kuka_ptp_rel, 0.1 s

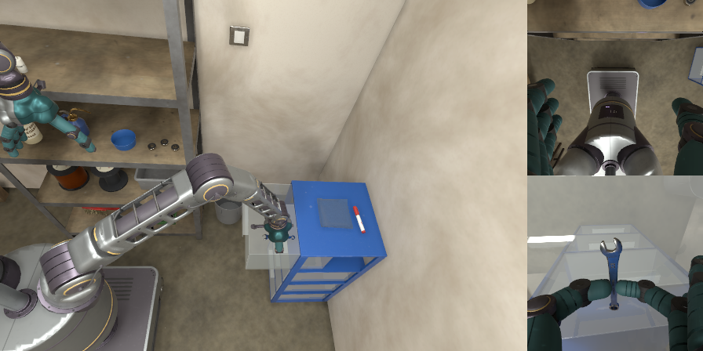R joints 58 38 -16 92 14 20 -80, 329 -907 687, 12 -19 -97, 99 1 12, 5, tips 0 -20 208, 37 140 226, 0 13 211, -37 140 226. L joints -39 10 0 108 -16 75 135, 452 -24 1184, 0 0 -100, 0 -100 0, 202, tips 0 120 232, 37 -117 234, 0 -117 234, -37 -117 234. Torso joints 5. Camera -264 -627 2049, 57 -13 -81, -5 -99 13

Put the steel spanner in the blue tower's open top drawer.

R: PTP_REL {A1 0.17, A2 0.22, A3 0.16, A4 -0.11, A5 0.03, A6 -0.13, A7 -0.09}
R: GRIP(0.0)
